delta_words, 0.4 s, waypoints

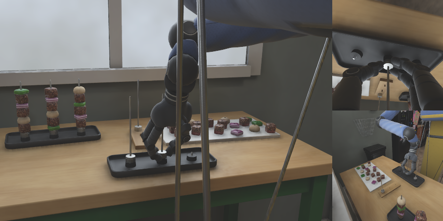R -2 371 939, -17 93 34, -91 -1 -42, 15, tips 0 -21 176, 15 18 177, -15 17 177. Camera 414, 0 26 97, 100 -2 0

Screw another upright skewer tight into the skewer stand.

R left 1 near 2 cw 6 open 8t500495500i500505500m500505500
